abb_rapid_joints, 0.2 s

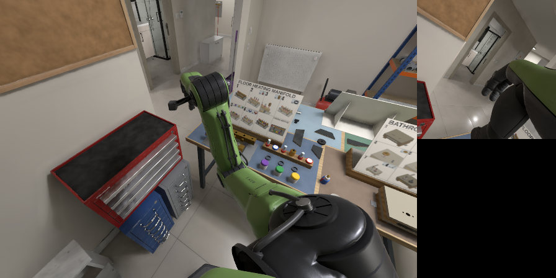R joints 40 16 132 -108 13, 559 -251 509, 46 -13 -88, 85 -23 48, 54, tips 15 12 124, 24 81 126, 6 81 126, -10 41 66. Torso joints 887. Base. Head -33 46. Camera 117 -44 804, 58 -38 -72, -55 -84 0
MoveAbsJ [39.9,15.6,131.7,-107.6,12.9], vmax, fine, tool0;
g_MoveTo 54.1;
Set_thumb [14.9,12.1,124.2];
Set_index [23.9,81.4,125.7];
Set_middle [5.9,81.2,125.6];
Set_ring [-10.0,40.5,66.1];
Set_torso [887.4];
Set_base [0.0,0.0,0.0];
Set_head [-33.3,45.9];

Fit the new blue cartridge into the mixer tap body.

MoveAbsJ [39.9,15.8,132.1,-107.9,13.0], vmax, fine, tool0;
g_MoveTo 54.8;
Set_index [23.9,81.9,125.6];
Set_middle [5.5,82.1,126.0];
Set_ring [-9.9,40.5,66.2];
Set_base [54.8,-1.4,-3.1];
Set_head [-33.1,45.9];
